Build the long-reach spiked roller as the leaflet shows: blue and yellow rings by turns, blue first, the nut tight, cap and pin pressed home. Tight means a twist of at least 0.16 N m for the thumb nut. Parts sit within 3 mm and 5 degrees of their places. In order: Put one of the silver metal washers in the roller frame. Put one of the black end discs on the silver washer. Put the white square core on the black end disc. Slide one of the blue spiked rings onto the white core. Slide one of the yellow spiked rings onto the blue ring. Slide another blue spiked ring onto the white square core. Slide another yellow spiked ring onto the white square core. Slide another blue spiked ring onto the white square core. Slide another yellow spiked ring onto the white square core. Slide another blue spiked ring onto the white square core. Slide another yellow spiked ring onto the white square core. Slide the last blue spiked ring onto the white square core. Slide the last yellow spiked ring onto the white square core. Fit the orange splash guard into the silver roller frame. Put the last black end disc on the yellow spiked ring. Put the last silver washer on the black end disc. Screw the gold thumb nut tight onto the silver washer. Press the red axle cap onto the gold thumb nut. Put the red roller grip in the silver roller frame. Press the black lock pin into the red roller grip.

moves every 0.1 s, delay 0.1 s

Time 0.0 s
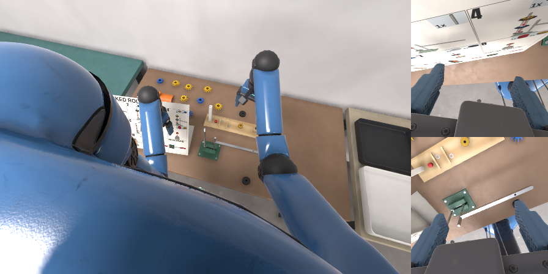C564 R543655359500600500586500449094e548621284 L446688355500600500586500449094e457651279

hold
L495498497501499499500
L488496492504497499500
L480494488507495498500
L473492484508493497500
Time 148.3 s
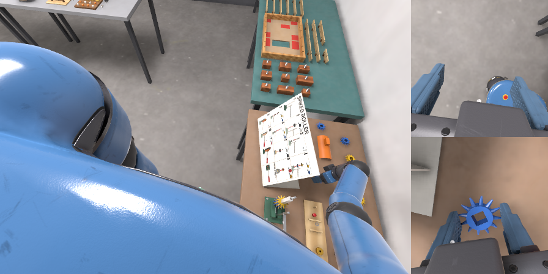C564 R643729307495599511593500538055e593632253 L407676333508591542598500482094e464651267

L500498500
hold
R500496497500501500500
R499489491500503500500
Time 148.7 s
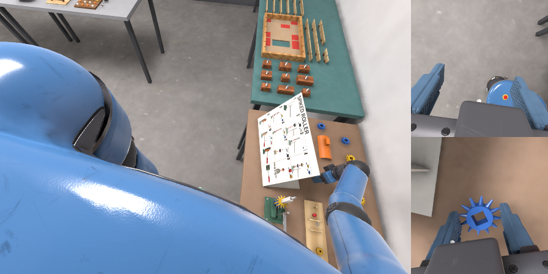C564 R643728306495599511593500537055e592633252 L407675333508591542598500482094e464651267

R498482483500505500500
R496474476500506500500
R496469472500507500500
R497469471500508500500
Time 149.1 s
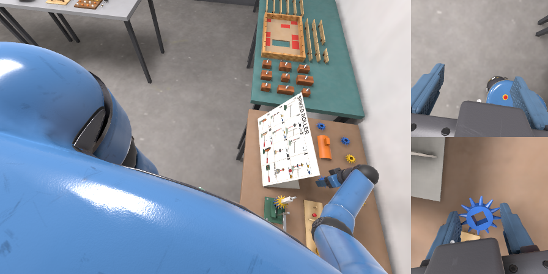C564 R642717297497599512596499529055e582643241 L407675333508591542598500482094e464651267

R497469472499508500500
R496469472499508501500
R493470474500508501500
R488473476500510500500
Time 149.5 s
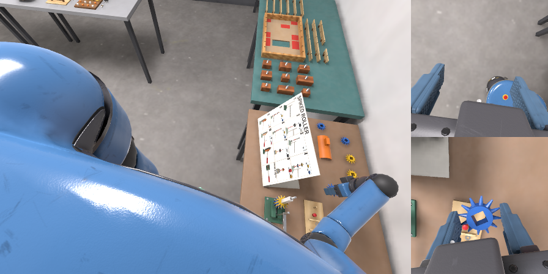C564 R640704285498599513599500517055e575647232 L407675333508591542598500482094e464651267

R483476478501513500500
R478478481501514500500
R476479482501514501500
R475480481501514501500
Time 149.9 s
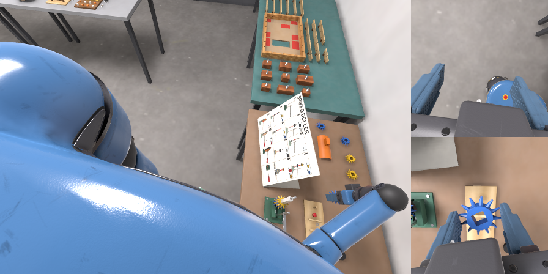C564 R631694276501599514600499496055e564650224 L407675333508591542598500482094e464651267

R476480481501515500500
R477480482501515500500
R476481485502514500500 L500500500
R472483490501513500500
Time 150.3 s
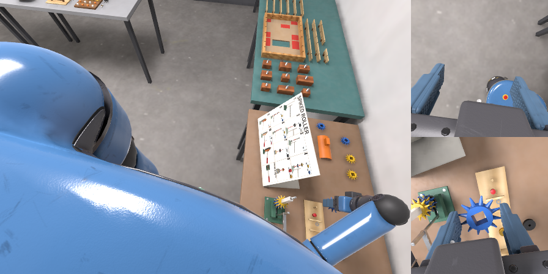C564 R620685268505599516597499474055e553652217 L407675333508591542598500482094e464651267

R468486498501511501500
R465489507501509501500
R463491513500507500500
R462492515500507500500
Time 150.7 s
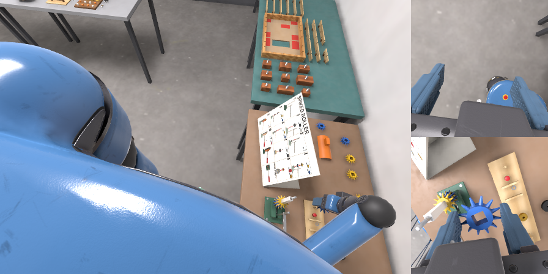C564 R605679270508598516592499460055e546651211 L407675333508591542598500482094e465651267

R463494514500506501500
R466497511500504501500
R470499508501502501500
R477500506
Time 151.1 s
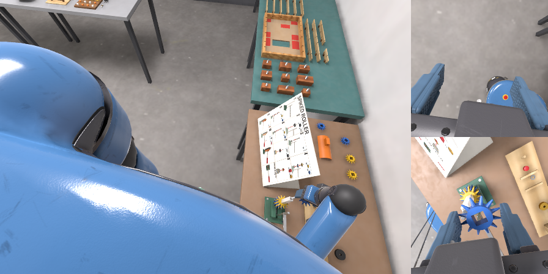C564 R590677275509598515588499453055e544651204 L407675333508591542598500482094e464651267

R484502504
R493503502
R499504501
R501506500499500501500
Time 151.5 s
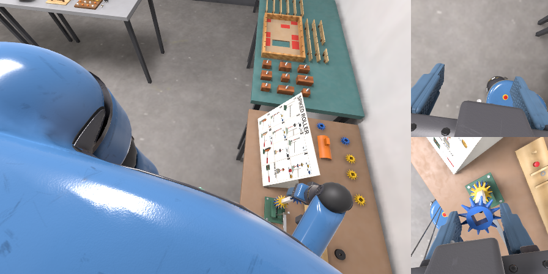C564 R585679276508598516589500454055e544650202 L407675333508591542598500482094e464651267

R500509500
R500512500499500500500
R500515499498500501500
R500516499498500501500
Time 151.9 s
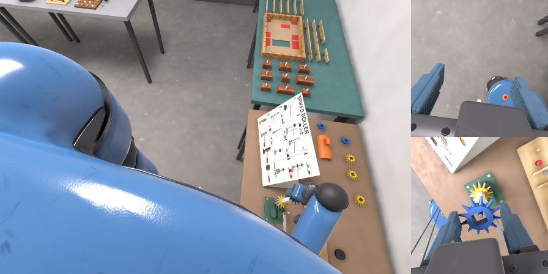C564 R586684276507599513588500453055e543650202 L407675333508591542598500482094e464651267

R500515500498500501500
R500512500
R501508500
R500505500
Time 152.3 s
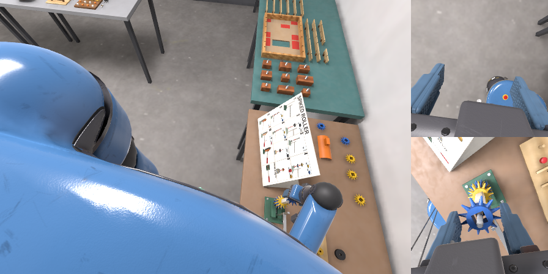C564 R586690276506599511589500453055e543650202 L407675333508591542598500482094e464651267

R500502500
hold
R500500500499500500500
hold
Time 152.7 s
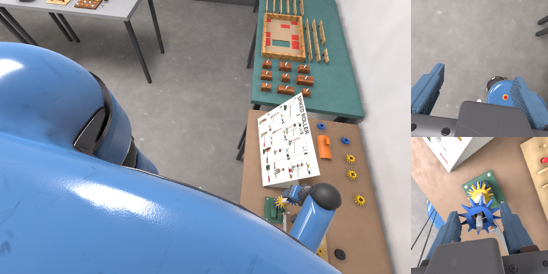C564 R586690276506599511588500453055e543650202 L407675333508591542598500482094e464651267

R500500500
hold
hold
R500501500
hold
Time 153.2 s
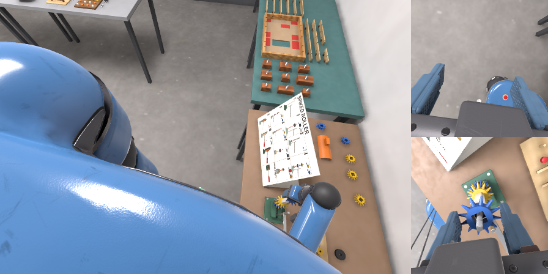C564 R586691276506599511589500453055e543650202 L407675333508591542598500482094e464651267

R500502500
hold
R500501500
R500502500
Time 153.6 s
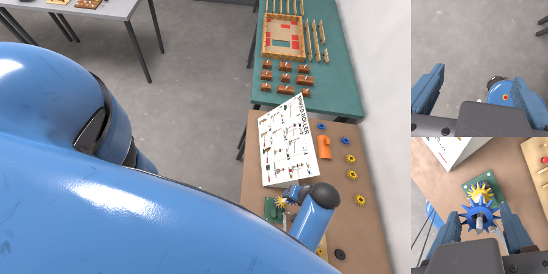C564 R586691276506599511589500453055e543650202 L407675333508591542598500482094e464651267

R500503500
R500503500
R500504500
R500505500
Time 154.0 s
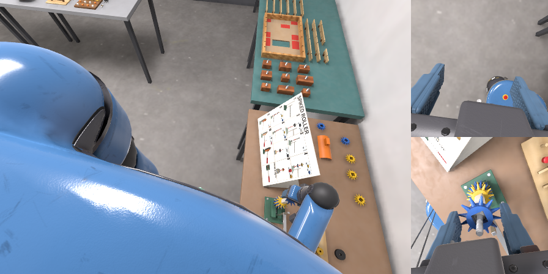C564 R586693276506599510589500453055e543650202 L407675333508591542598500482094e464651267

R500505500
R499505500
R499505500
R500505500
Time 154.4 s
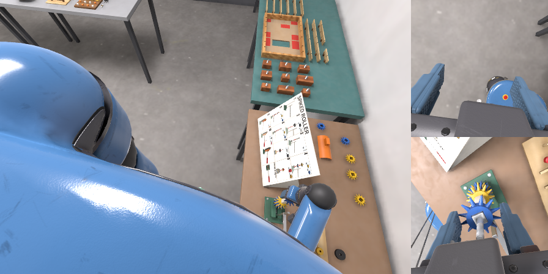C564 R586695276506599510588500453055e543650201 L407675333508591542598500482094e464651267

R501505500
R500505500
R500506500
R500506500
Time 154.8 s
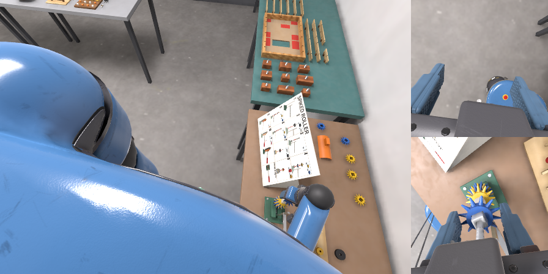C564 R586698276506599510589500453055e543650201 L407675333508591542598500482094e464651267

R500505500
R500505500
R500505500
R500503500
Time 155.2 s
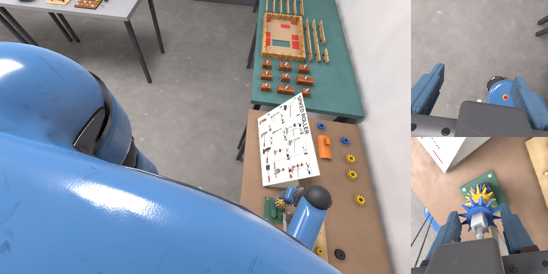C564 R586700276506599510589500453055e543650201 L407675333508591542598500482094e464651267

hold
hold
R500500500501500500514
hold
hold
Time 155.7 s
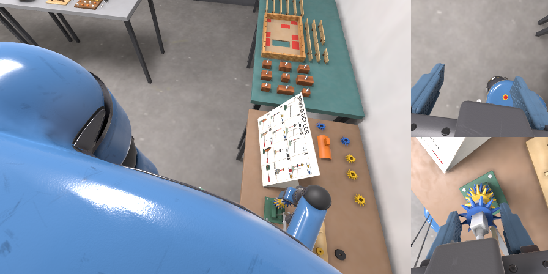C564 R586701276506599511589500453055e542650200 L407675333508591542598500482094e464651267

hold
hold
hold
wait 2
R498495496 L506496506499497500500
